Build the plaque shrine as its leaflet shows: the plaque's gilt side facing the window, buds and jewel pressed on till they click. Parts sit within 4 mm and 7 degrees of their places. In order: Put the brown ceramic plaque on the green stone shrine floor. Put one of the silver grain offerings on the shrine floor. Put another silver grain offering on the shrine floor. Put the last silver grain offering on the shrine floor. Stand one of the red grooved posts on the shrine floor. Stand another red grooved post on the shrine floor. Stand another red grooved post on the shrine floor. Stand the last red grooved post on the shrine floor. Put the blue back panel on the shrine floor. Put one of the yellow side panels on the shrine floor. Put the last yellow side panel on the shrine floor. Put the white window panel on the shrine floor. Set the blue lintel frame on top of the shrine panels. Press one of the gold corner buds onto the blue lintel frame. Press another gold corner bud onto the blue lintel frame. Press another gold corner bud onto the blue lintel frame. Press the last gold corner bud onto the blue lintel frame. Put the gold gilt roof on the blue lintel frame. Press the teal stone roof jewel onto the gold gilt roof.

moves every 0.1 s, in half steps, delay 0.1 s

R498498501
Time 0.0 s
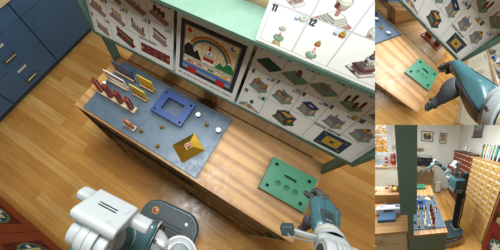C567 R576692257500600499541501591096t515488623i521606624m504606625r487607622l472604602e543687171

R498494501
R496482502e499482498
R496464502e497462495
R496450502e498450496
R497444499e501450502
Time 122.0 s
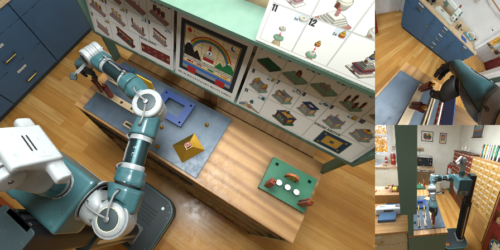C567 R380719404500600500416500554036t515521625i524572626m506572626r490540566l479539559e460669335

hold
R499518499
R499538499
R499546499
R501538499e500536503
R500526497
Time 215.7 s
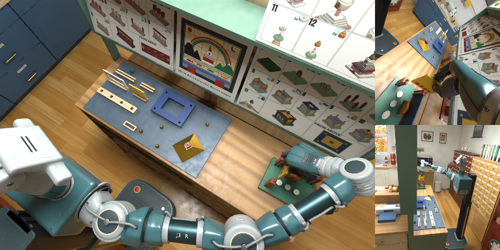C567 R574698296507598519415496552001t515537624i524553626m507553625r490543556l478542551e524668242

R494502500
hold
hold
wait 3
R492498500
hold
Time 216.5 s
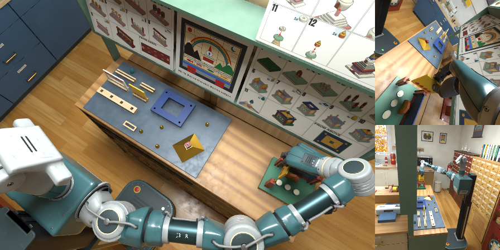C567 R574699296507598519415496553001t515537624i524553626m507553625r490543556l478542551e524669242

hold
hold
R493500502500498503500
R490502502502496504500
R490508502
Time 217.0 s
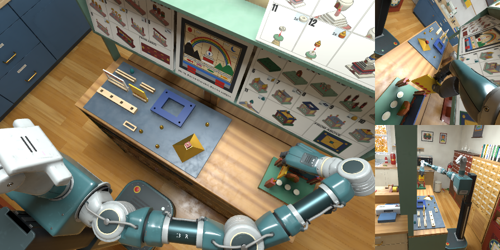C567 R574699296506598519415495552001t515537624i524553626m507553625r490543556l478542551e524669242

R494514500
R496518499
R496520499
R494518500
R494512500
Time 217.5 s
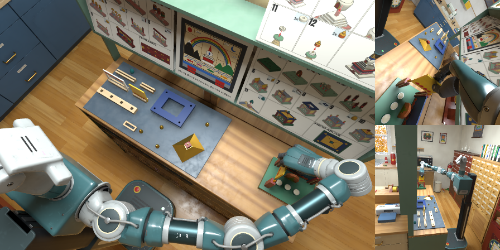C567 R573704296505598520414494551001t515537624i524553626m507553625r490543556l478542551e524671241

hold
R496500499
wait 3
R497500500
R497502500
R497504500
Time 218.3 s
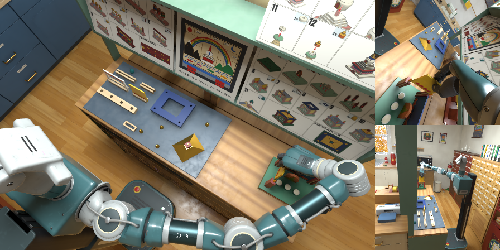C567 R573705296505598520414494551001t515537624i524553626m507553625r490543556l478542551e524672241

R496504499
R496504499
R496504499
hold
R494500500
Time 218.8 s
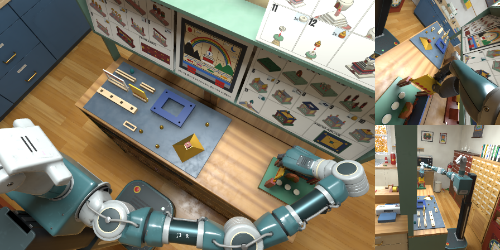C567 R574707296505598520414494551001t515537624i524553626m507553625r490543556l478542551e524672241

hold
hold
hold
R496518499e503518508
R496538499e503526506
R496550499e503524503
